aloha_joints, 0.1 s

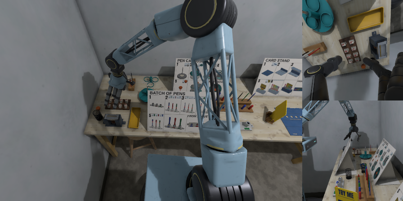R joints -9 43 43 102 -37 43 -93, 582 455 190, 3 11 -99, -95 30 0, 61, tips 0 -43 176, 30 124 157, 0 41 177, -30 124 157. Torso joints 556. Camera 13 209 898, 59 4 -81, 7 -100 0
[-0.152, 0.756, 0.749, 1.788, -0.650, 0.752, -1.628, 0.40, 0.000, -0.043, 0.176, 0.030, 0.124, 0.157, 0.000, 0.041, 0.177, -0.030, 0.124, 0.157, 0.556]

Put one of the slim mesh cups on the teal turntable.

[-0.230, 0.787, 0.761, 1.765, -0.675, 0.754, -1.638, 0.40, 0.000, -0.044, 0.176, 0.030, 0.124, 0.158, 0.000, 0.042, 0.177, -0.030, 0.124, 0.158, 0.556]
